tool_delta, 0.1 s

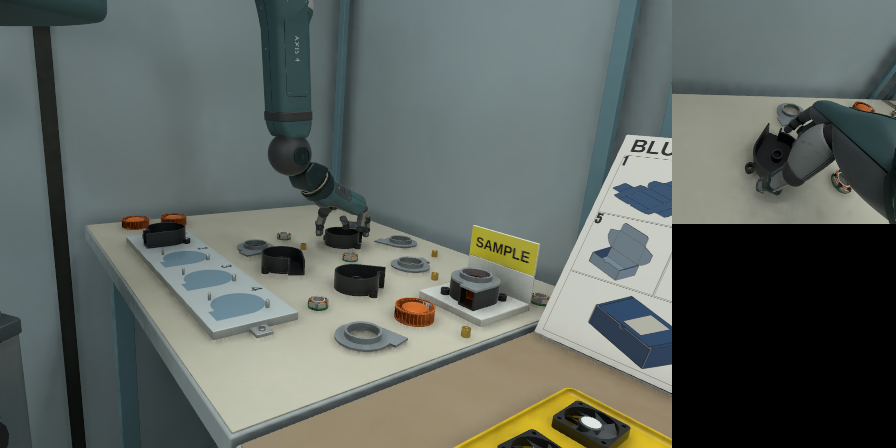R 29 257 965, -4 85 52, 100 0 8, 56, tips 15 -2 124, 15 95 125, 6 43 74. Base. Camera 286, 1 24 97, 100 -5 0

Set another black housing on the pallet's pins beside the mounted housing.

R498499502500500500499t500500500i500500500m500500500 B500500500
